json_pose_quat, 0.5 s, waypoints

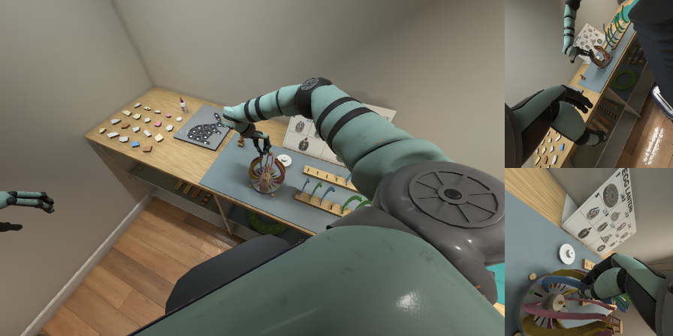R 462 -266 161, -39 2 -92, -1 -100 -2, 1, tips 12 33 105, 17 47 106, 3 47 105. L 383 367 334, 0 -2 -100, -34 94 -2, 46, tips 12 -10 104, 18 -69 106, 3 -69 106. Base. Head -25 55. Camera 59 -29 709, 52 -24 -82, -42 -91 0
{"right": {"position": [0.462, -0.266, 0.161], "rotation": [0.012, -0.980, 0.004, 0.200], "gripper": 0.001, "thumb": [0.012, 0.033, 0.105], "index": [0.017, 0.047, 0.106], "middle": [0.003, 0.047, 0.105]}, "left": {"position": [0.383, 0.367, 0.334], "rotation": [0.000, 0.174, -0.985, 0.009], "gripper": 0.046, "thumb": [0.012, -0.010, 0.104], "index": [0.018, -0.069, 0.106], "middle": [0.003, -0.069, 0.106]}, "base": [0.000, 0.000, 0.000], "head": [-0.438, 0.959]}

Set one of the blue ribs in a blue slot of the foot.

{"right": {"position": [0.462, -0.266, 0.154], "gripper": 0.000, "thumb": [0.012, 0.035, 0.105], "index": [0.017, 0.046, 0.105], "middle": [0.003, 0.045, 0.105]}, "left": {"thumb": [0.013, -0.010, 0.104]}}
